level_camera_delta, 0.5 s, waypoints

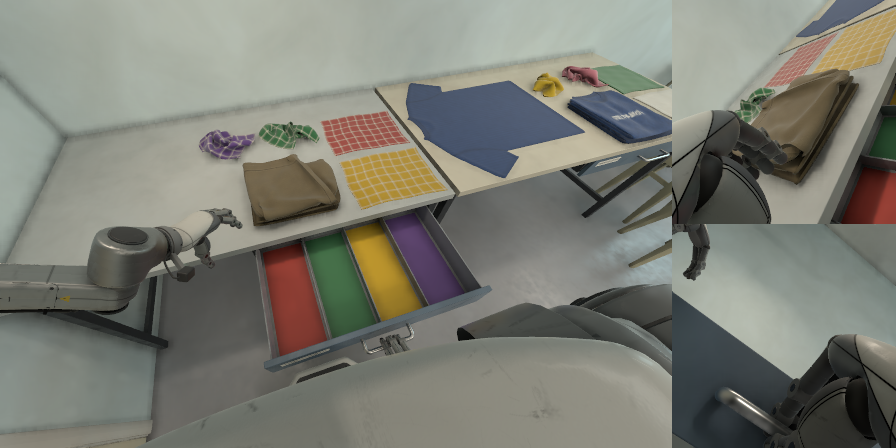R 138 754 136, -26 46 85, -13 -89 45, 0, tips 16 37 133, 24 50 134, 6 49 132, -11 52 131. L -277 537 321, 6 98 16, -32 17 -93, 97, tips 9 5 133, 25 -107 135, 6 -107 135, -12 -108 131. Base. Head -17 54. Camera 1469, 0 82 58, 100 0 0

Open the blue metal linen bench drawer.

R502498493500500500500t503529488i497487494m499498498r500497499 L500500500500500500499t500500500i500500500r500500500 B500500500
